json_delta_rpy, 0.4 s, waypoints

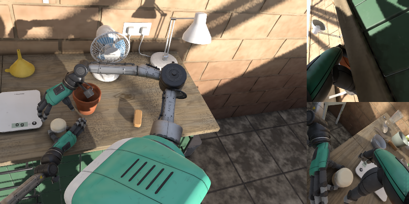R 491 -251 124, 0 0 -100, 50 87 0, 96, tips 15 -12 123, 21 106 124, 4 106 125, -13 107 122, -28 104 102. L 478 -258 21, 79 -58 -20, 57 82 -8, 95, tips 13 6 124, 21 -66 126, 4 -142 112, -16 -136 106, -36 -119 90. Camera 19 245 974, 16 -67 -72, -87 -44 22

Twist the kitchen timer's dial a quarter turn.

{"right": {"position": {"x": -0.2, "y": 0.1, "z": 0.1}}, "left": {"position": {"x": -2.6, "y": -5.3, "z": 0.3}, "rotation": {"roll": -0.3, "pitch": 0.7, "yaw": -0.5}, "grip": 0.83, "thumb": {"thumb_x": -0.6, "thumb_y": -8.7, "thumb_z": 1.3}, "index": {"index_x": -0.6, "index_y": 9.8, "index_z": -2.5}, "middle": {"middle_x": 0.0, "middle_y": 0.0, "middle_z": 0.1}, "ring": {"ring_x": 0.1, "ring_y": -0.1, "ring_z": 0.4}, "little": {"little_x": 0.0, "little_y": 0.0, "little_z": 0.1}}}
